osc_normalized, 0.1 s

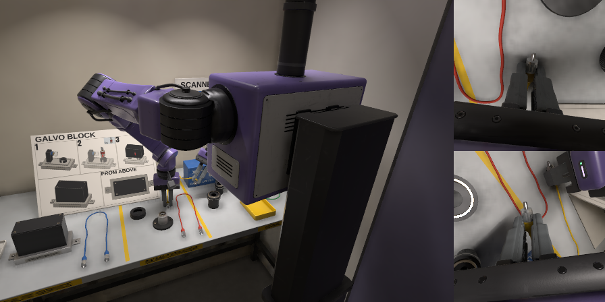R 451 28 88, 3 53 -85, 52 72 46, 12. L 456 153 14, 0 0 -100, 34 94 0, 13. Base. Camera -374 448 627, 76 -51 -41, -54 -84 5

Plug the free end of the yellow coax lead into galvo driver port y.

[0.000, 0.000, 0.000, 0.000, 0.000, 0.000, 1.00, -0.001, 0.003, 0.043, 0.000, 0.000, 0.000, 0.99, 0.000, 0.000, 0.000]
